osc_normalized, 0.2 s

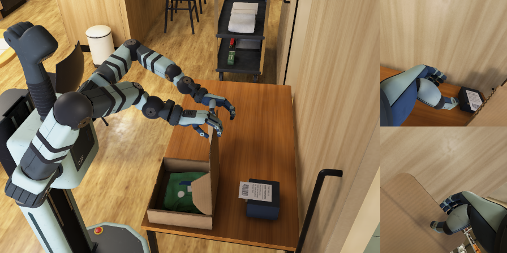R 556 59 1147, 57 1 -82, 82 2 57, 36, tips 13 15 104, 18 63 105, 4 64 105, -11 64 103. L 571 264 1043, 44 -78 -45, -88 -48 -2, 50, tips 13 -8 104, 17 -70 105, 4 -71 105, -11 -71 102. Base. Camera 670 -749 1869, -17 74 -65, 98 19 -4

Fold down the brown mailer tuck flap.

[0.004, 0.000, -0.032, 0.000, 0.000, 0.000, 0.11, 0.000, 0.000, 0.000, 0.000, 0.000, 0.000, 0.000, 0.000, 0.000, 0.000, 0.000, 0.000, 0.019, -0.042, -0.008, -0.037, 0.021, 0.043, -0.24, 0.000, 0.000, 0.000, 0.000, 0.000, 0.000, 0.000, 0.000, 0.000, 0.000, 0.000, 0.000, 0.000, 0.000, 0.000]
